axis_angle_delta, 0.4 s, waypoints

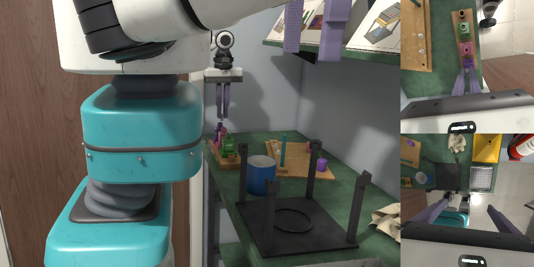R 277 -126 400, 0 0 -100, 0 -100 0, 128. L 248 534 127, 0 0 -100, -100 -10 0, 11. Base. Camera 101 -575 427, 6 95 -32, 100 -6 1

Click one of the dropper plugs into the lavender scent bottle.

right position: 0.0 0.0 0.0
left position: -0.6 0.0 0.0; rotation: -0.11 0.99 0.03 0.2; gripper: 0.0
base: 0.0 0.0 0.0
